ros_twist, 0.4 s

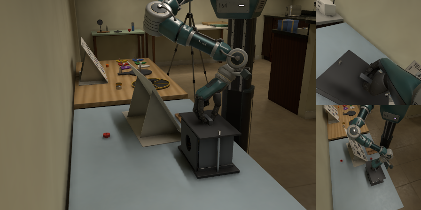R 425 62 165, 2 0 -100, 72 -70 1, 15, tips 15 30 124, 24 61 126, 6 61 125, -10 43 56, -22 42 51. Base. Camera 1371 460 575, -80 -50 -33, -53 85 -2

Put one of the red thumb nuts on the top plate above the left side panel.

twist: {linear: {x: 0.000, y: 0.000, z: 0.000}, angular: {x: 0.00, y: 0.00, z: 0.00}}
gripper: {position: 0.035}
thumb: {thumb_x: 0.000, thumb_y: -0.020, thumb_z: 0.000}
index: {index_x: 0.000, index_y: 0.025, index_z: 0.000}
middle: {middle_x: 0.000, middle_y: 0.026, middle_z: 0.000}
ring: {ring_x: 0.001, ring_y: -0.006, ring_z: 0.016}
little: {little_x: 0.000, little_y: -0.002, little_z: 0.012}
cmd_vel: {linear: {x: 0.000, y: 0.000}, angular: {z: 0.000}}
